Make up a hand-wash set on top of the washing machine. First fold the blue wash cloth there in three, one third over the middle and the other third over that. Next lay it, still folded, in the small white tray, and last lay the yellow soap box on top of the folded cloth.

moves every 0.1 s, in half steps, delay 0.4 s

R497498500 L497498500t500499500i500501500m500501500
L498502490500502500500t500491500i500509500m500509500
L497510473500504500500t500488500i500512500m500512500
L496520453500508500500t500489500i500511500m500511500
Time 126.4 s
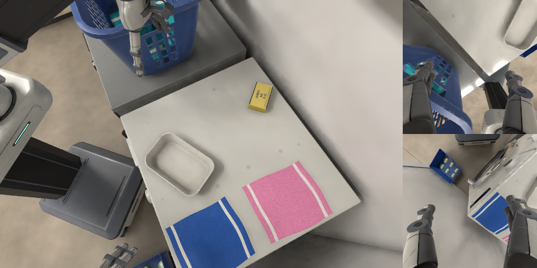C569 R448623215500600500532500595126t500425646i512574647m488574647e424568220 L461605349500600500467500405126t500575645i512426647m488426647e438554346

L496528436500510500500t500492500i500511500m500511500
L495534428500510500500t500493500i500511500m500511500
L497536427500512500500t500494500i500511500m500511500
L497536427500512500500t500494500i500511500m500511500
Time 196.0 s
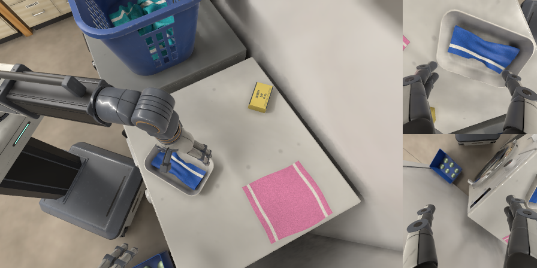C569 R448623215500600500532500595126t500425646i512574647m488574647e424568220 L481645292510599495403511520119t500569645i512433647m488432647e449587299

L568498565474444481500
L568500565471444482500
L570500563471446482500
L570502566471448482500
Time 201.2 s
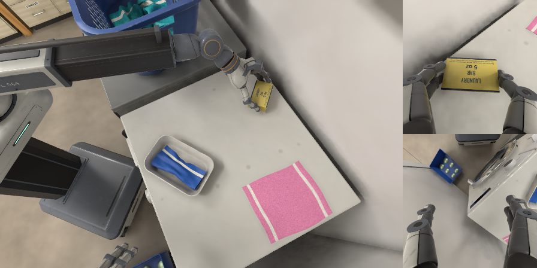C569 R448623216500600500532500595126t500425646i512574647m488574647e423568220 L539654344566571478465503406090t500556646i512449647m488449647e473609353

L423476433500542500500
L423482433499552501500
L425488434499558501500
L426492436499562501500
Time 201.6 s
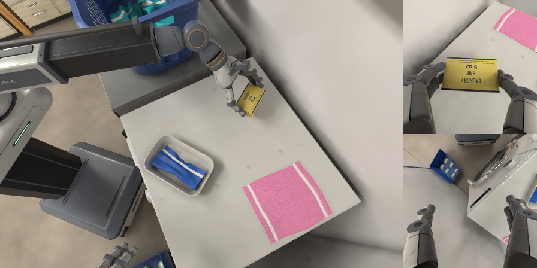C569 R448623215500600500532500595126t500425646i512574647m488574647e424568220 L526644333561571465447503415090t500556646i512449647m488449647e464601350

L426494436500566500500
L426494436500566500500
L426496436499566501500
L429500438499566501500
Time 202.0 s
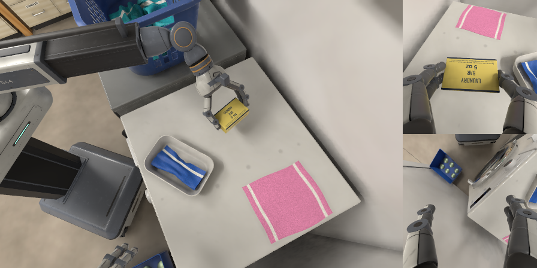C569 R448623215500600500532500595126t500425646i512574647m488574647e424568220 L511641318546571447422503437090t500556646i512449647m488449647e457598347

L433504439499566501500
L435508441499566501500
L436508439499566501500
L436508439500564500500
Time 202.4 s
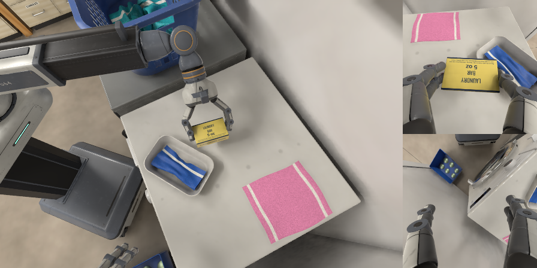C569 R448623215500600500532500595126t500425646i512574647m488574647e424568220 L495641305518571432403503477090t500556646i512449647m488449647e459598343

L441506446500556500500
L454504458500544500500
L472502474500528500500
hold
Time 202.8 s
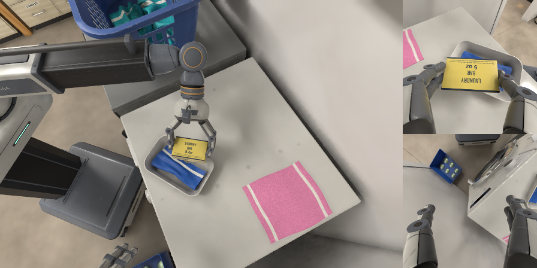C569 R448623215500600500532500595126t500425646i512574647m488574647e424568220 L482643292486571431403503523090t500556646i512449647m488449647e465600333

hold
L499496501
hold
L499502501
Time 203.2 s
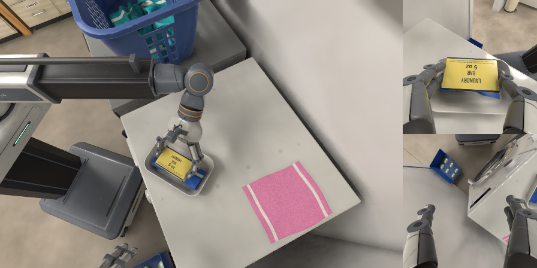C569 R448623215500600500532500595126t500425646i512574647m488574647e423568220 L472644283465571439415503552090t500556646i512449647m488449647e468601322

L500514503
L500526503
L499532501
L497530500
L497524500
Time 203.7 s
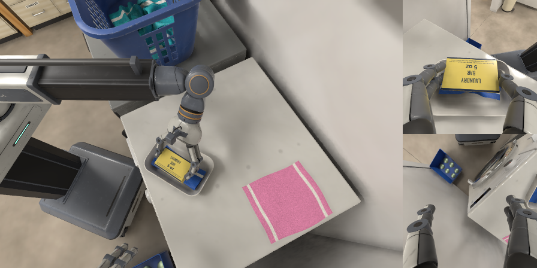C569 R448623215500600500532500595126t500425646i512574647m488574647e423568220 L472645283465571439415503553090t500556646i512449647m488449647e468601321

L499514501
L499506501
hold
hold
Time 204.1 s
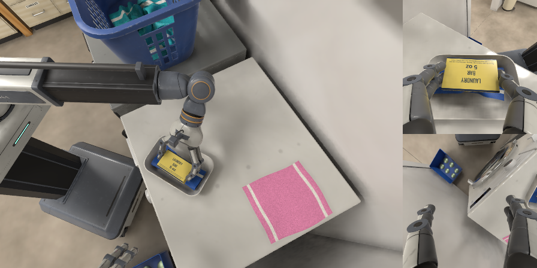C569 R448623215500600500532500595126t500425646i512574647m488574647e424568220 L472651283465571439415503553090t500556646i512449647m488449647e468607322

hold
L499498499
L499502499
L497506500
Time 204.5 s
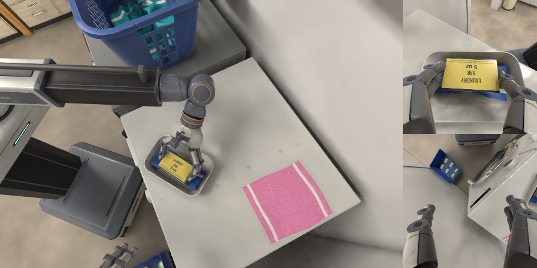C569 R448623215500600500532500595126t500425646i512574647m488574647e423568220 L472654283465571439415503553090t500556646i512449647m488449647e468609322

L497506500
L499506501
L499506501
L499506501
L497506500
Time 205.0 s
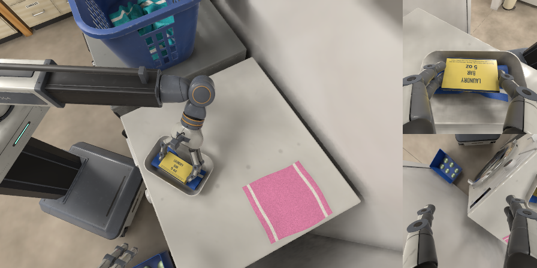C569 R448623215500600500532500595126t500425646i512574647m488574647e424568220 L472655283465571439415503553090t500556646i512449647m488449647e468610322

L497506500
L499494499
hold
hold
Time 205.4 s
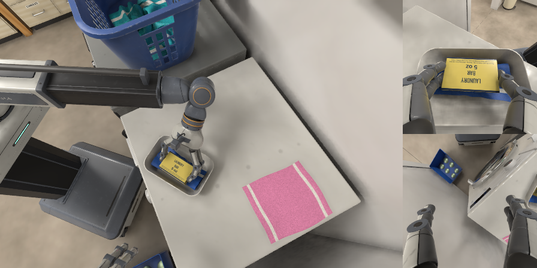C569 R448623215500600500532500595126t500425646i512574647m488574647e424568220 L472657283465571439415503553090t500556646i512449647m488449647e468611322

hold
hold
hold
L497498500t500491500i500507500m500507500
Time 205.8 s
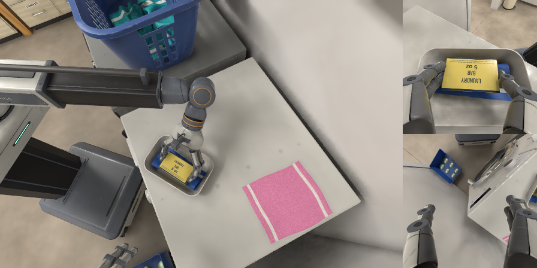C569 R448623215500600500532500595126t500425646i512574647m488574647e424568220 L472657283465571439415503553090t500556646i512449647m488449647e468611322

Lt500499500i500501500m500501500
Lt500501500i500499500m500499500
L499496501t500502500i500497500m500497500
Lt500503500i500496500m500496500
Lt500505500i500493500m500494500
Li500493500m500493500
Lt500502500
hold
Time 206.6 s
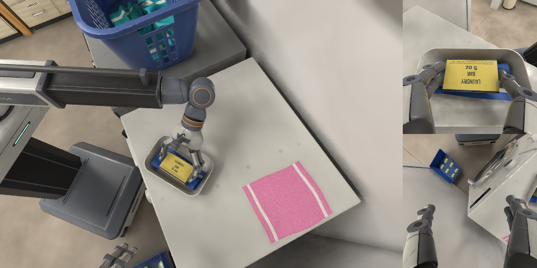C569 R448623215500600500532500595126t500425646i512574647m488574647e423568220 L472657283465571439415503553095t500559646i512447647m488447647e468612322

hold
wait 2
L499476501
L500450506
L499424513
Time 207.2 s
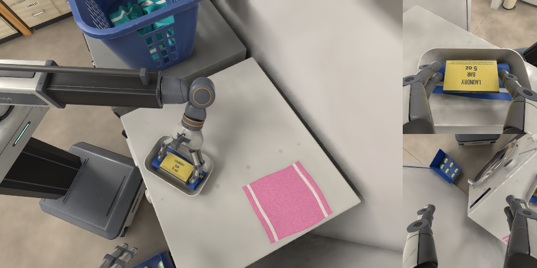C569 R448623215500600500532500595126t500425646i512574647m488574647e424568220 L472657283465571439415503553106t500563646i512440647m488440647e468611322

L495412520503500500500
L483410531511502494500
L468418544521502489500
L456426554525500485500
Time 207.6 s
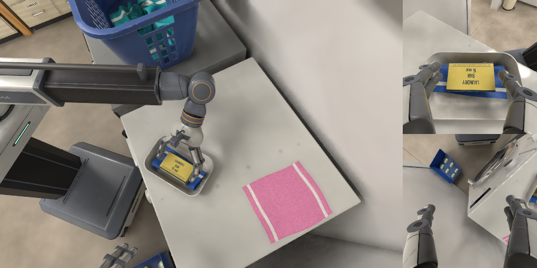C569 R448623215500600500532500595126t500425646i512574647m488574647e424568220 L472651284465571439415503553106t500563646i512440647m488440647e468608322

L453434557525500485500
L461448549522500488500
L472464534517500491500
L484480518
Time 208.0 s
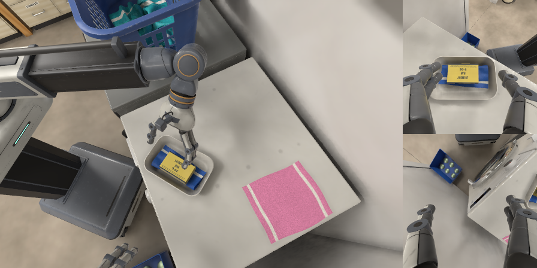C569 R448623215500600500532500595126t500425646i512574647m488574647e424568220 L468634291468579447416502554106t500563646i512440647m488440647e464591324

L493490507504502498500
hold
L499498499
hold
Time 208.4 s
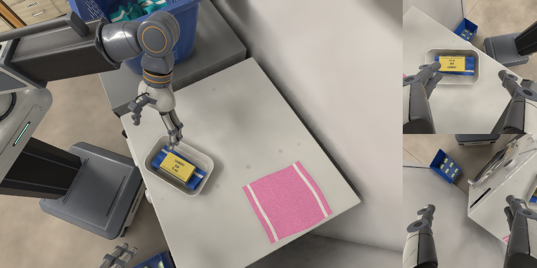C569 R448623215500600500532500595126t500425646i512574647m488574647e424568220 L461625300476587458416502553106t500563646i512440647m488440647e452577326

hold
hold
hold
hold
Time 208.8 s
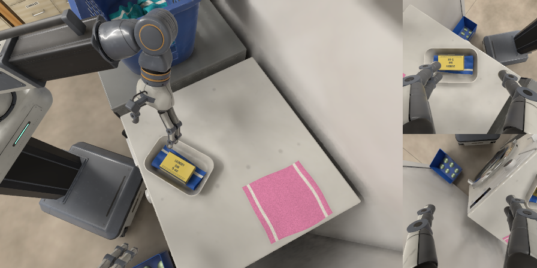C569 R448623215500600500532500595126t500425646i512574647m488574647e424568220 L461625301475588459416502554106t500563646i512440647m488440647e451576326

hold
hold
hold
hold
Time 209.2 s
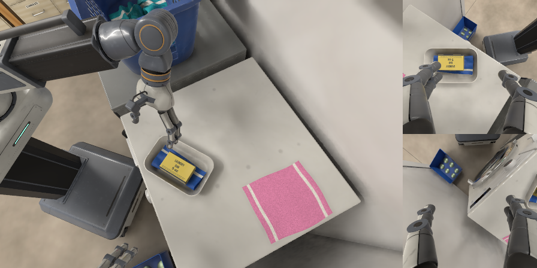C569 R448623215500600500532500595126t500425646i512574647m488574647e424568220 L461625301475588459416502554106t500563646i512440647m488440647e451576326

hold
hold
hold
hold
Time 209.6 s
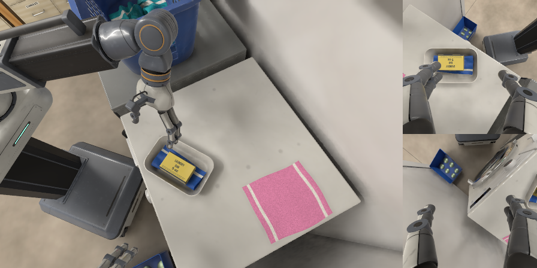C569 R448623215500600500532500595126t500425646i512574647m488574647e424568220 L461625301475588459416502554106t500563646i512440647m488440647e451576326

done
